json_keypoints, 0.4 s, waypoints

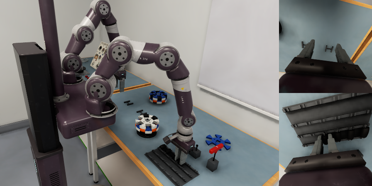R 340 -403 27, 0 0 -100, 0 100 0, 20. L 356 186 163, -1 0 -100, 1 100 0, 70. Base. Camera -246 -859 669, 54 73 -41, 81 -58 4
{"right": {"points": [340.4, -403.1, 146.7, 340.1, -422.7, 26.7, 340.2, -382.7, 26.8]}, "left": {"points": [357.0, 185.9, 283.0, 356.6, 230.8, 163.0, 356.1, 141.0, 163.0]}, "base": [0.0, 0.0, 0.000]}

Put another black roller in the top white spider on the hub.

{"right": {"points": [339.4, -375.2, 202.4, 339.6, -385.0, 82.4, 338.8, -364.8, 82.4]}, "left": {"points": [356.8, 186.0, 283.1, 356.5, 230.9, 163.1, 356.0, 141.1, 163.1]}}
